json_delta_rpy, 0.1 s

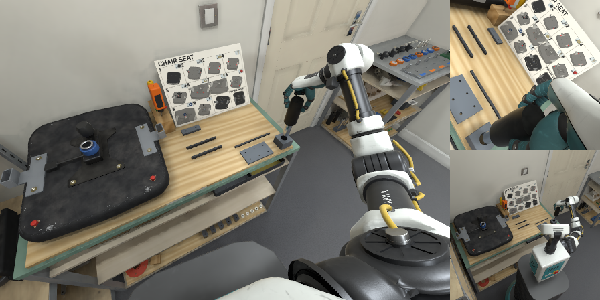R 518 -472 230, 0 0 -100, 82 57 0, 42, tips 15 18 124, 24 74 126, 5 75 125, -10 42 56, -21 42 51. Base. Head -20 50. Camera 74 -33 677, 59 -22 -78, -34 -94 0

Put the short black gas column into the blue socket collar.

{"arm": {"position": {"x": 2.6, "y": 5.4, "z": 10.6}, "grip": 0.28}}
